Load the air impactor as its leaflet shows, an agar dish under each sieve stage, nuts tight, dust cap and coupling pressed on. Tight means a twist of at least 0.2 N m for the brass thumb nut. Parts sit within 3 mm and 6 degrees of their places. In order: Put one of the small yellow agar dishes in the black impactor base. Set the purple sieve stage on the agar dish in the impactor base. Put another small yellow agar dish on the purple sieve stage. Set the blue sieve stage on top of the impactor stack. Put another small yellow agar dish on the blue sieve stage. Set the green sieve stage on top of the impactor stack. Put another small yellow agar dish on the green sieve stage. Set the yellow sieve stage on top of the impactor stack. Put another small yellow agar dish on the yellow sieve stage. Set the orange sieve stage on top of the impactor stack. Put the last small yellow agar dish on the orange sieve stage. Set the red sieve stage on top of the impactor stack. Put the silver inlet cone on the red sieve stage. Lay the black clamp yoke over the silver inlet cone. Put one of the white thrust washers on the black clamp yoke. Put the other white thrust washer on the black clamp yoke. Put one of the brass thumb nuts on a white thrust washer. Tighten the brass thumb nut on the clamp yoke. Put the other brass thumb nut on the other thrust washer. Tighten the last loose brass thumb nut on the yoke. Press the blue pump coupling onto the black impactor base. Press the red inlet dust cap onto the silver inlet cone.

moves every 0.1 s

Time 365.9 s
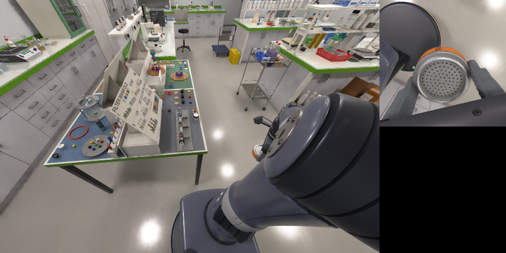C549 R580623321500600500558500581071e534523265 E494549

B500527500
B500531500
B500536500
B500540500
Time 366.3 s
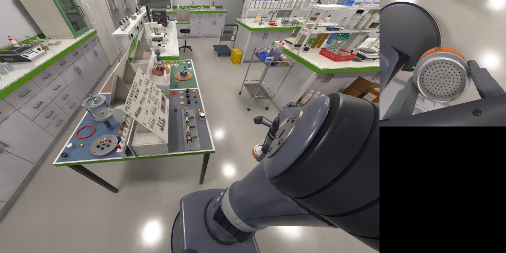C549 R580623321500600500558500581071e535523265 E494549

B500545500
B500548500
B500551500
B500555500
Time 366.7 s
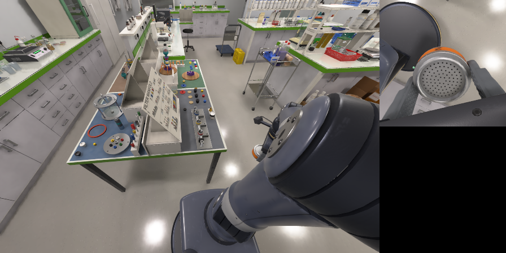C549 R580623321500600500558500581071e536523265 E494549

B500559500
B500561500
B500563501
B499566501
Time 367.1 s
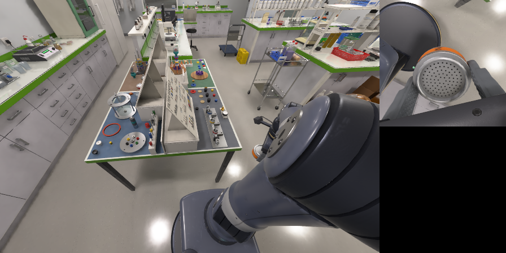C549 R580623321500600500558500581071e536523265 E494549

B500569500
B500570500
B500571500
B500572500
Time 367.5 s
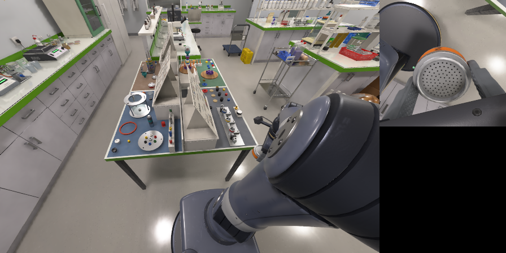C549 R580623321500600500558500581071e537523265 E494549

B500575500
B500576500
B500576500
B500575500
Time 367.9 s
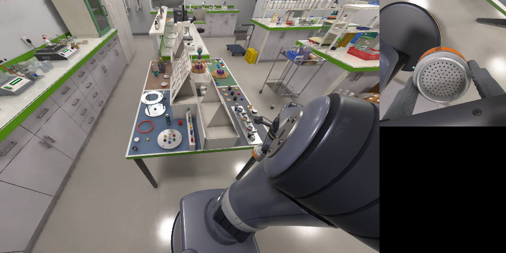C549 R580623321500600500558500581071e537523265 E494549

B500574500
B500573500
B500573500
B500573500
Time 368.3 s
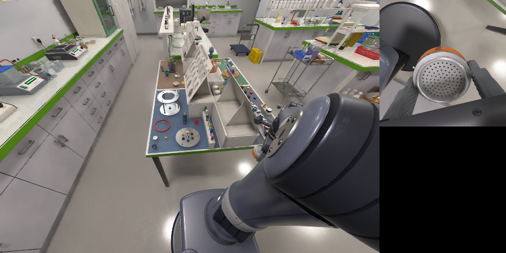C549 R580623321500600500558500581071e537523265 E494549

B500570500
B500570500
B500568500
B500564500
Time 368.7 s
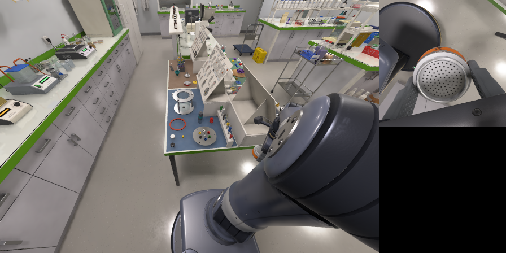C549 R580623321500600500558500581071e537523265 E494549

B500562500
B500559500
B500555500
B500552500
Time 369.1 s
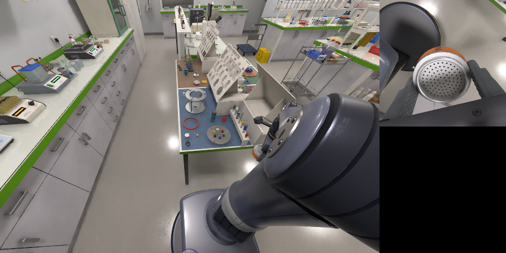C549 R580623321500600500558500581071e536523265 E494549

B500549500
B500545500
B500541500
B500537500
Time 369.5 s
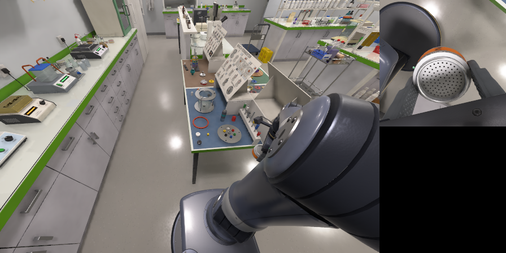C549 R580623321500600500558500581071e533523265 E494549

B500533500
B500529500
B500523500
B500519500
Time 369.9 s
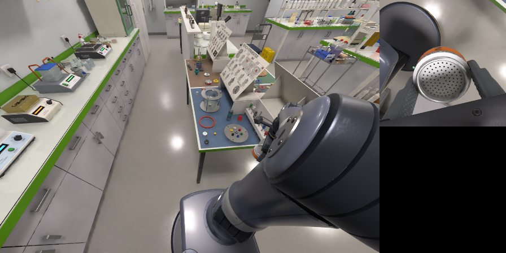C549 R580623321500600500558500581071e534523265 E494549

B500514500
B500510500
hold
B500503498
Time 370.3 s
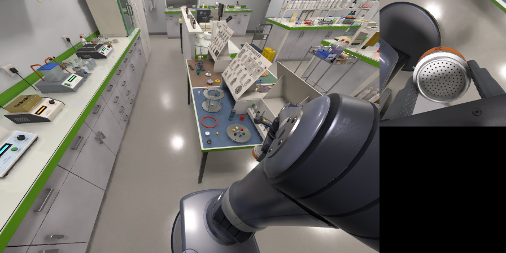C549 R580623321500600500558500581071e533523265 E494549

B500505493
B500510486
B501516479
B501522473
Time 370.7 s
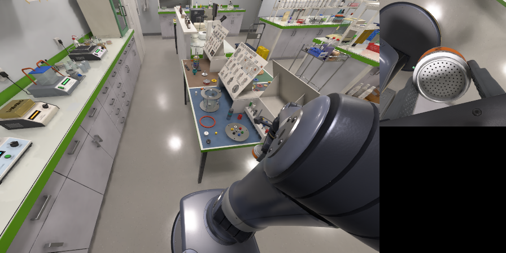C549 R580623321500600500558500581071e534523265 E494549

B502527466
B502531459
B502535453
B503540447
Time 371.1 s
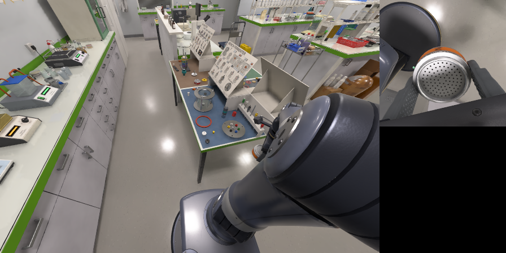C549 R580623321500600500558500581071e535523265 E494549

B503544442
B504548437
B504552433
B505555428
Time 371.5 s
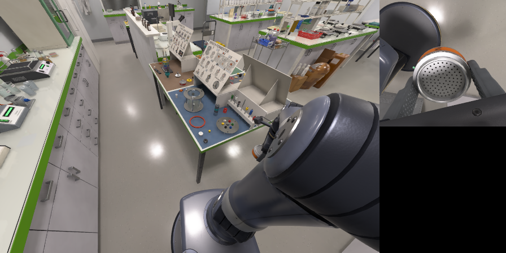C549 R580623321500600500558500581071e536523265 E494549

B505556425
B506558423
B506562419
B506562419
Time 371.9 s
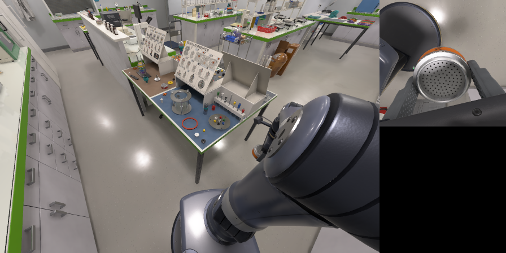C549 R580623321500600500558500581071e536523265 E494549

B506563417
B507564415
B507565415
B506563417
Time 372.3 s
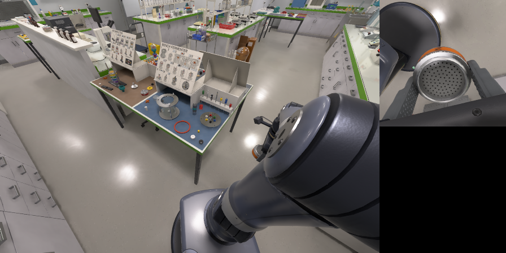C549 R580623321500600500558500581071e536523265 E494549

B506562418
B506561419
B506560421
B505558424
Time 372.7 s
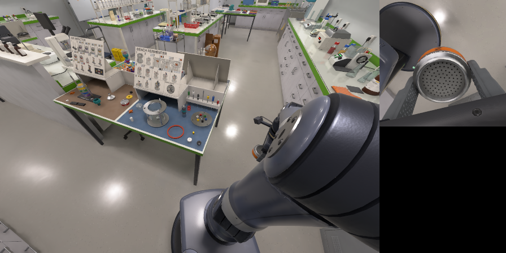C549 R580623321500600500558500581071e536523265 E494549

B505554429
B505551432
B504549435
B503546440
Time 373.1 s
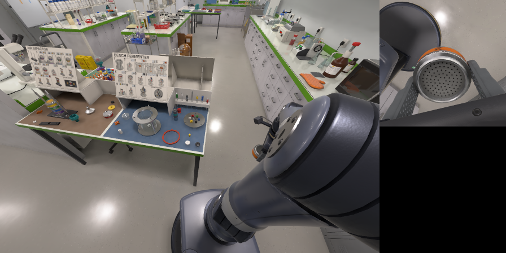C549 R580623321500600500558500581071e536523265 E494549

B503541446
B503536452
B502532458
B501527465
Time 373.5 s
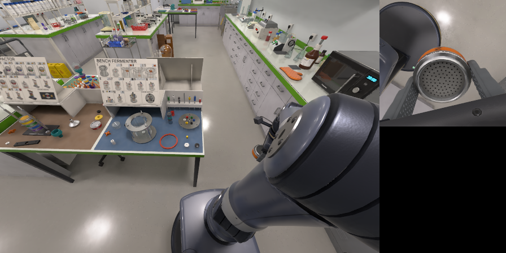C549 R580623321500600500558500581071e535523265 E494549

B501522471
B501517477
B501512484
B500507492
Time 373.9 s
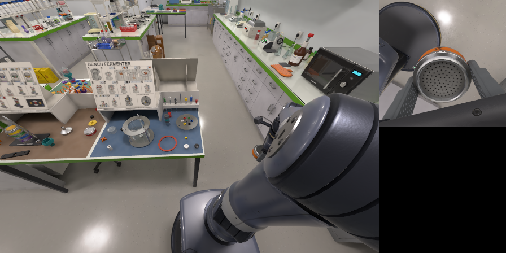C549 R580623321500600500558500581071e534523264 E494549

hold
hold
hold
hold
hold
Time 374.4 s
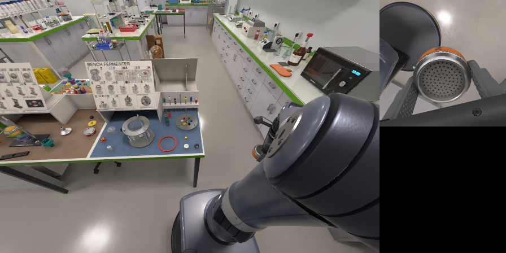C549 R580623321500600500558500581071e533523265 E494549

B500501500
B501504500
B501509500
B502515499
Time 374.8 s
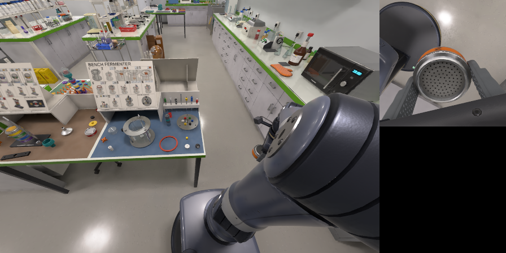C549 R580623321500600500558500581071e533523264 E494549

B503521499
B504526499
B504531499
B504535498
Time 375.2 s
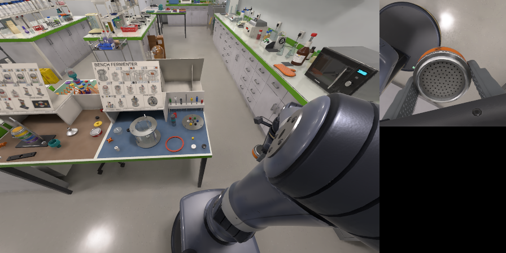C549 R580623321500600500558500581071e535523264 E494549

B505540498
B506545498
B507549498
B507552498
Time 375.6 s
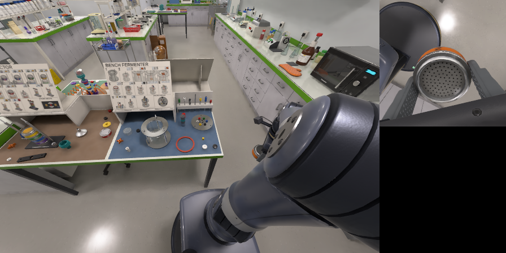C549 R580623321500600500558500581071e536523264 E494549

B507556498
B508559497
B509563497
B509565498
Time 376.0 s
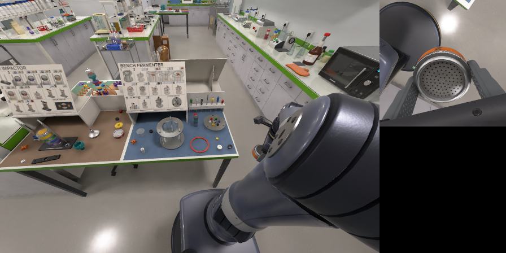C549 R580623321500600500558500581071e536523264 E494549

B509568497
B509570497
B509571497
B510573497
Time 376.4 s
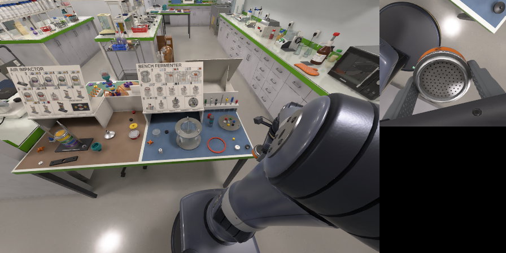C549 R580623321500600500558500581071e537523264 E494549

B510573497
B510572497
B510574497
B510574497
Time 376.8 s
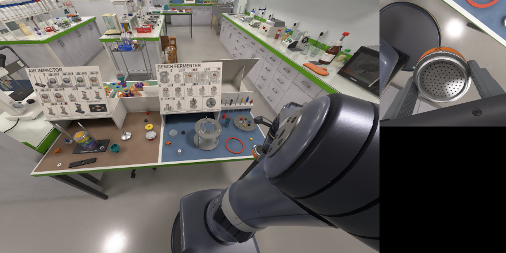C549 R580623321500600500558500581071e537523264 E494549

B510573497
B510571497
B510570497
B509567497
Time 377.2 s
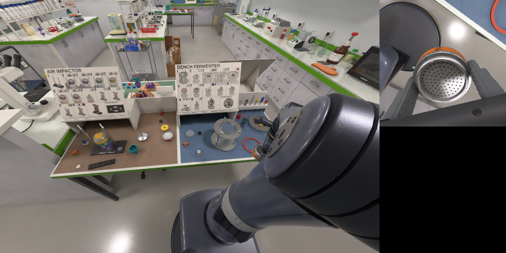C549 R580623321500600500558500581071e537523264 E494549

B509566497
B508563497
B508560498
B508556498
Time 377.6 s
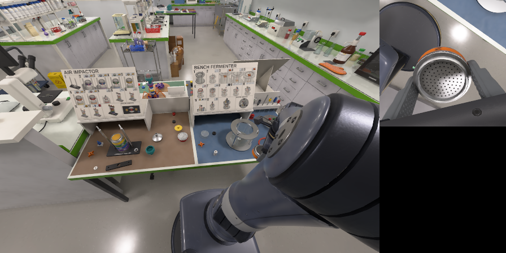C549 R580623321500600500558500581071e533523265 E494549

B507553498
B506550498
B506546498
B506540498
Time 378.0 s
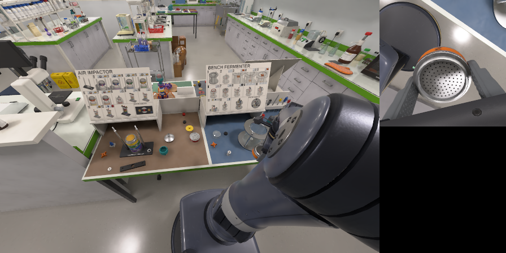C549 R580623321500600500558500581071e536523264 E494549

B505536498
B504532498
B503526499
B503521499
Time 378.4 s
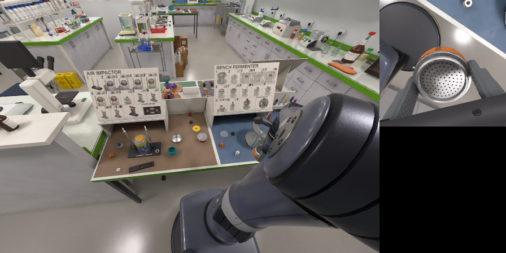C549 R580623321500600500558500581071e534523264 E494549

B502516500
B502511500
B501506500
hold
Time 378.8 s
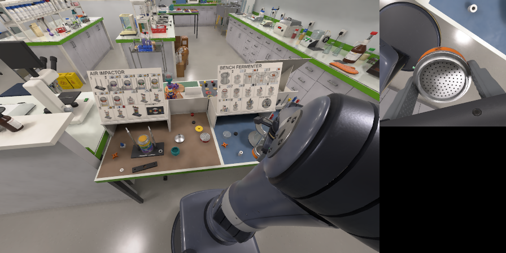C549 R580623321500600500558500581071e533523264 E494549

hold
hold
hold
R498499501
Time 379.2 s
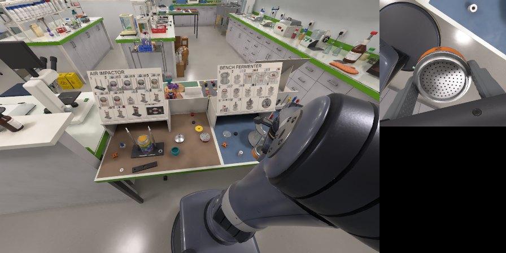C549 R580623321500600500558500581071e533523265 E494549

R488498504
R475497508
R462496511
R453496512
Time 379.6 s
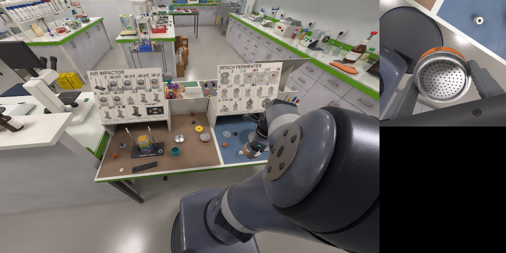C549 R567622325501600500558500581071e531523261 E494549

R449496512
R448495513
R447494513
R446493514
